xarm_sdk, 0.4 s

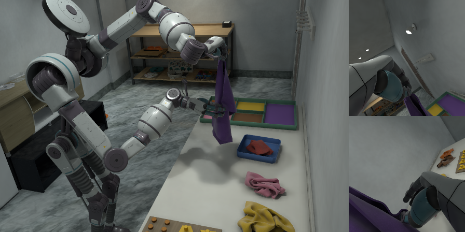R 808 -7 320, 92 30 -25, 31 -95 0, 26, tips 22 34 154, 30 81 154, 6 82 155. L 813 46 569, 26 61 -75, -28 -70 -66, 0, tips 24 -57 151, 30 -67 153, 6 -64 155. Base. Camera 917 -1452 1024, -21 87 -45, 98 20 -7
right.set_servo_cartesian([808.3, -7.4, 320.2, 179.9, -75.2, 18.0])
right.set_gripper_position(189)
right.move_thumb(21.8, 34.4, 153.5)
right.move_index(29.8, 80.9, 154.5)
right.move_middle(5.8, 81.6, 154.5)
left.set_servo_cartesian([813.3, 45.8, 569.0, -138.5, -0.4, -22.2])
left.set_gripper_position(0)
left.move_thumb(23.9, -57.4, 151.3)
left.move_index(29.8, -67.0, 152.6)
left.move_middle(6.2, -64.4, 155.3)
base.move(0.0, 0.0, 0.0)

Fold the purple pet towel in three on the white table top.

right.set_gripper_position(192)
right.move_thumb(21.7, 34.5, 153.5)
right.move_index(29.9, 81.7, 154.5)
right.move_middle(5.7, 82.2, 154.6)
left.set_servo_cartesian([813.2, 45.7, 569.2, -138.5, -0.4, -22.2])
left.move_thumb(25.2, -81.3, 139.8)
left.move_index(29.6, -53.6, 146.5)
left.move_middle(6.9, -52.8, 149.1)
